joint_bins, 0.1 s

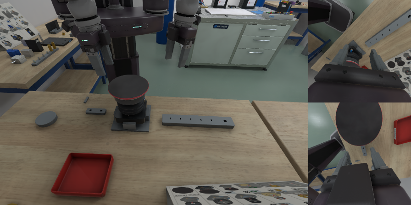R joints -13 14 27 116 17 21 -67, 367 -97 247, 3 11 -99, 90 -44 -3, 64. L joints 0 16 27 113 14 25 -85, 383 165 246, 0 -11 -99, 95 31 -3, 65. Torso joints 880. Base. Camera 851 -71 499, -69 23 -68, 30 95 2

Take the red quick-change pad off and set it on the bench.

134 129 130 124 132 130 106 167 121 134 129 121 129 127 120 169 128 128 128 128
